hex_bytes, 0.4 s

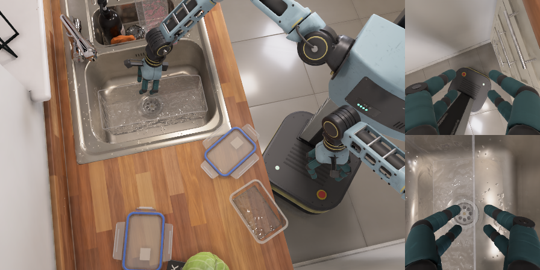R -201 1143 571, -31 93 -19, -20 13 97, 35, tips 18 -26 131, 19 25 131, -19 26 131, -19 -26 131. L 357 1018 233, 11 94 -33, -98 16 13, 49, tips 19 32 130, 19 -33 131, -19 -33 131, -19 33 131. Camera 1972, 0 95 32, 100 0 0

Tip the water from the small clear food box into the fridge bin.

8AA7B9620800800800ADF8008008008008008008008008008008008008008008008008008008DB800800800800800800800800800800800800
